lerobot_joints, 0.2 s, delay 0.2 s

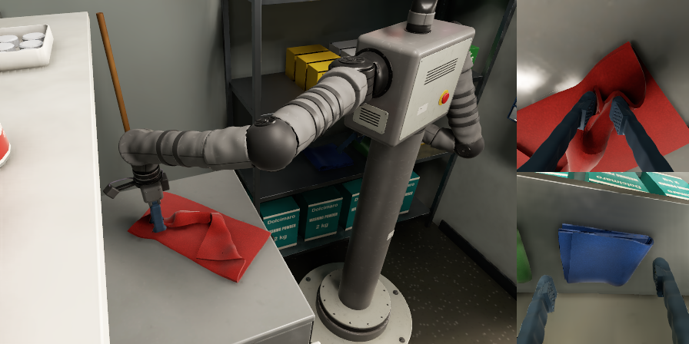R joints -32 8 -5 131 24 -84 34, 325 -241 142, 48 0 -88, 0 100 0, 124. L joints 84 109 -101 91 -112 86 29, 245 728 328, 3 -1 -100, 96 -29 3, 20. Camera -480 994 1037, 61 -52 -60, -65 -76 0
{"right_j1.pos": -31.6, "right_j2.pos": 8.2, "right_j3.pos": -4.7, "right_j4.pos": 131.2, "right_j5.pos": 24.1, "right_j6.pos": -83.7, "right_j7.pos": 33.6, "right_grip.pos": 100, "left_j1.pos": 84.4, "left_j2.pos": 109.5, "left_j3.pos": -101.0, "left_j4.pos": 90.8, "left_j5.pos": -112.3, "left_j6.pos": 86.2, "left_j7.pos": 28.5, "left_grip.pos": 16}

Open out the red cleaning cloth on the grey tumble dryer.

{"right_j1.pos": -31.6, "right_j2.pos": 8.2, "right_j3.pos": -4.7, "right_j4.pos": 131.2, "right_j5.pos": 24.1, "right_j6.pos": -83.7, "right_j7.pos": 33.6, "right_grip.pos": 100, "left_j1.pos": 85.1, "left_j2.pos": 109.1, "left_j3.pos": -101.7, "left_j4.pos": 91.0, "left_j5.pos": -111.3, "left_j6.pos": 84.4, "left_j7.pos": 29.7, "left_grip.pos": 4}
